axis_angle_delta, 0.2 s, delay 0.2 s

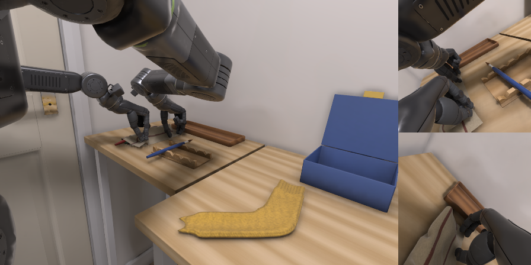R 566 -379 16, -12 -12 -99, 57 -82 3, 30, tips 14 24 124, 24 71 125, 6 68 125, -10 40 66, -21 39 59. L 481 -267 32, -6 -21 -98, -57 81 -14, 0, tips 16 -38 126, 25 -48 125, 4 -47 125, -10 -43 56, -22 -42 51. Base. Camera -242 -285 273, 93 -22 -30, -22 -97 3

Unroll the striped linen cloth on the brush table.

right position: -0.5 0.5 -0.5; rotation: -0.06 0.95 0.31 0.5; gripper: 1.9; thumb: 0.1 0.6 0.0; index: 0.0 -0.6 0.0; middle: 0.0 -0.6 0.0; ring: 0.0 0.0 0.0; little: 0.0 0.0 0.0
left position: 0.0 0.0 0.0; thumb: 0.1 -1.9 -0.7; index: -0.3 0.8 -0.3; middle: 0.1 0.7 -0.4; ring: 0.0 0.1 0.0; little: 0.0 0.0 0.0
base: 0.0 0.0 0.0
